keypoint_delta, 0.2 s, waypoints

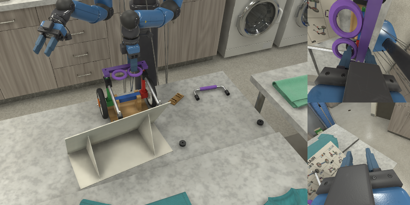R -433 649 992, -30 43 -85, -94 0 33, 40. L -93 788 1089, 0 100 0, -33 0 94, 40. Base. Camera 1062, 0 68 73, 100 0 0

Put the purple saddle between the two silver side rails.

L500501499504499489496499510 B500500500
